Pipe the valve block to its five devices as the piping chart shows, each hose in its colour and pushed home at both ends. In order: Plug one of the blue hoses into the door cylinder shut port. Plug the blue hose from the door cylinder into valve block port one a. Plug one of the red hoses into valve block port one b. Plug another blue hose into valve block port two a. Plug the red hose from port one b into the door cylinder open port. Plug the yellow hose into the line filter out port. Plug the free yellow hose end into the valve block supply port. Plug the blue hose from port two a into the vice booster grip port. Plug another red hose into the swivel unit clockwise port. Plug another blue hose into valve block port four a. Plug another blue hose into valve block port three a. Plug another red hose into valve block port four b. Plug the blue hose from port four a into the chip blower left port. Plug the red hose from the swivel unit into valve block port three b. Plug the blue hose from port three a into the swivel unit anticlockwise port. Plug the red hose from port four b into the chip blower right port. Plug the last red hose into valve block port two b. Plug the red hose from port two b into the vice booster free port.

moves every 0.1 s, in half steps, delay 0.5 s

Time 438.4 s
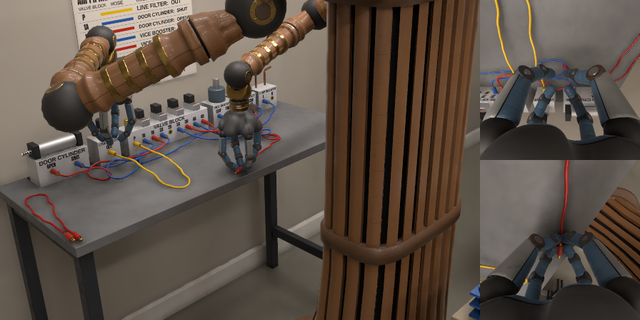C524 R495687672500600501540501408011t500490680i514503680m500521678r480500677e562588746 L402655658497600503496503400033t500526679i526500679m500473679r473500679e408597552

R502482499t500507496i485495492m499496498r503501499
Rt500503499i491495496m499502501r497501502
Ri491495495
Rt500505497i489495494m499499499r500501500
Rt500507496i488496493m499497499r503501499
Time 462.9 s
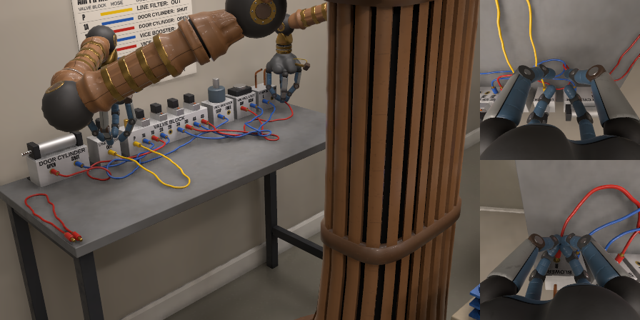C524 R536678807498600501400498496002t500492679i510505678m499513674r488498674e622574753 L402655659497600503496503400033t500526679i526500679m500473679r473500679e408597552

R495498503t500515490i478495485m501487492r513502492
R496498505t500518488i474495482m501483489r517502489
R496496507t500521486i471495479m501480487r520502486
Rt500523484i467495475m501476484r523502483
Rt500525482i464495472m500473481r526502481
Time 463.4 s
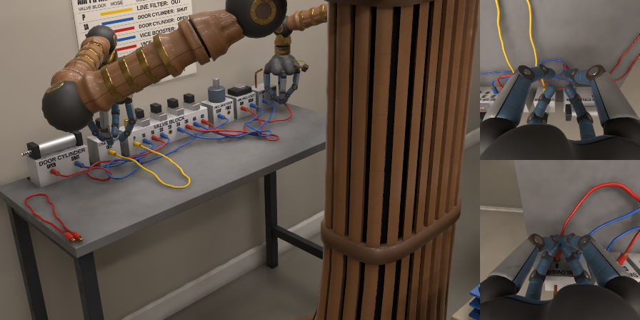C524 R534680808497600502400497497002t500492679i510505678m499514674r488498674e620575753 L402655659497600503496503400033t500526679i526500679m500473679r473500679e408597552

Rt500527481i463495470m500472480r528502479
R498498501499498496500
Rm500472479
R498498501499500498500
R500500500505500504500e504498499
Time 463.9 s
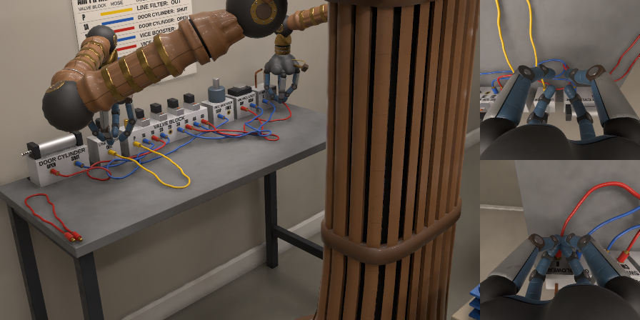C524 R534680809496600503400496497001t500492678i509505678m500513674r488498674e620576753 L402655659497600503496503400033t500526679i526500679m500473679r473500679e408597552

R502500501512500510500e525500495
R499496502510500507500
R496494505505500504500
R494494507
R491494508
R491492510m500472479
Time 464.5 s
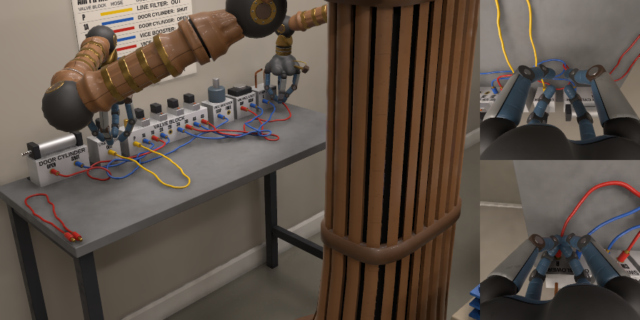C524 R533680809493600506400493496001t500493678i509506678m500513674r488498674e622576753 L402655659497600503496503400033t500526679i526500679m500473679r473500679e408597552

R490492512
R491492510
R491494508503500503500t500524483i465494473m500475482r525502482
hold
R493492508t500525482i464495472m500474481r526503481
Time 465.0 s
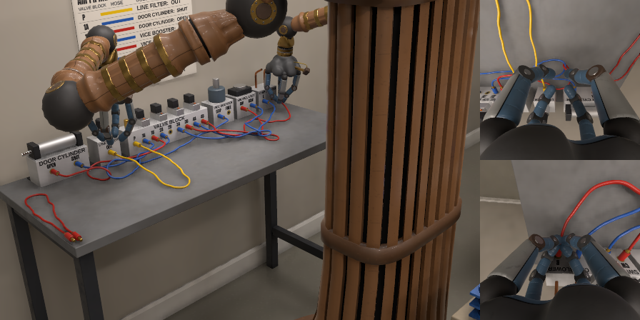C524 R533680810491599508400491496001t500493678i510505678m500513674r489498674e624576752 L402655659497600503496503400033t500526679i526500679m500473679r473500679e408597552

Ri466495473m500475482r524502482
Rt500521486i470495479m500480487r520503487
R494494507t500518488i473496481m500483489r517503489 L499500498500502500500t500503500i502500500m500498500r498500500
R498494501t500510492i483496488m500490494r510503494 L491502483500510500500t500508500i508500500m500492500r492500500
R501494496t500492500i501496496m500503501r496502501 L481504467500520500500t500508500i508500500
